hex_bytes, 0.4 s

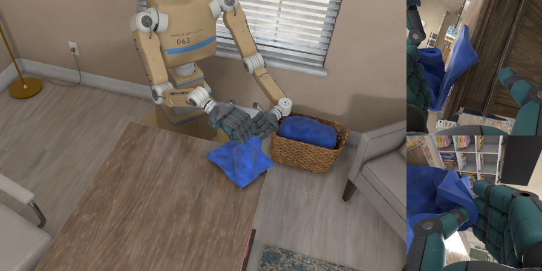R 179 1206 1119, 75 28 -60, 23 -96 -16, 0, tips 0 -15 181, 43 8 184, 14 8 184, -14 8 184, -43 8 184. L 225 1380 1269, -72 11 -69, -23 89 39, 123, tips 0 55 180, 43 -94 179, 14 -94 179, -14 -94 179, -43 -94 179. Camera 2145, 0 73 68, 100 0 0

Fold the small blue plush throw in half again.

8B66576936AA8AA7DAFFF8008008008008008008008008008008008008008008007FF8007FF8008008002EB8008008008007D27F78007D27F78007D27F78007D27F7
